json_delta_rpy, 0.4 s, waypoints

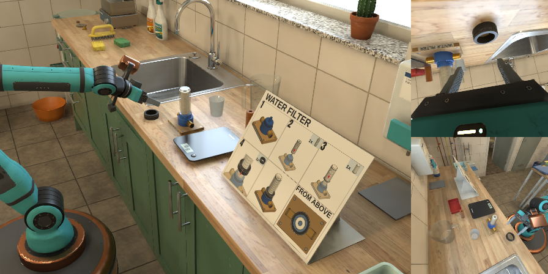R 513 -33 92, 81 14 -57, -18 98 0, 77. Base. Camera -83 -1381 771, 46 73 -50, 85 -53 0

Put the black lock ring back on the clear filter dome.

{"arm": {"position": {"x": -8.5, "y": 14.7, "z": -38.3}, "rotation": {"roll": 0.0, "pitch": 0.1, "yaw": 14.5}, "grip": 0.76}, "base": {"forward": 0.0, "left": -0.1, "turn_left": 0.0}}
